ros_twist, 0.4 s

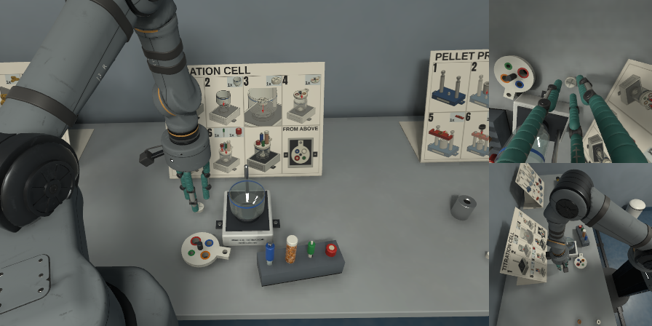R 507 -56 43, 0 0 -100, 50 86 0, 37. Base. Camera -68 -196 702, 73 2 -69, 0 -100 -3

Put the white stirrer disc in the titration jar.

twist: {linear: {x: 0.003, y: -0.004, z: -0.039}, angular: {x: 0.00, y: 0.00, z: 0.00}}
gripper: {position: 0.037}
cmd_vel: {linear: {x: 0.000, y: 0.000}, angular: {z: 0.000}}
